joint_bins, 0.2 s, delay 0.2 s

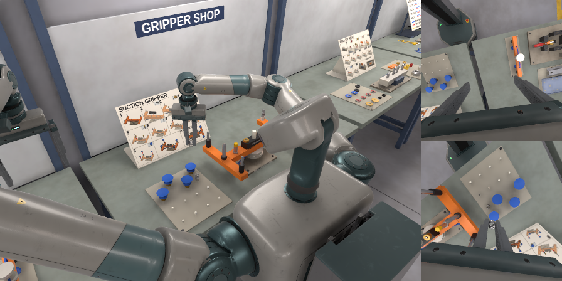R joints 98 20 -85 88 -83 98 -72, 634 -53 194, 0 0 -100, 63 77 0, 19. L joints -23 131 31 88 127 -93 18, 544 472 375, 0 0 -100, 0 100 0, 128. Torso joints 680. Base. Camera -193 397 887, 67 -44 -59, -56 -83 -2

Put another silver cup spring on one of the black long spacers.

128 138 127 124 126 129 113 0 128 127 127 130 127 130 129 255 132 128 128 128
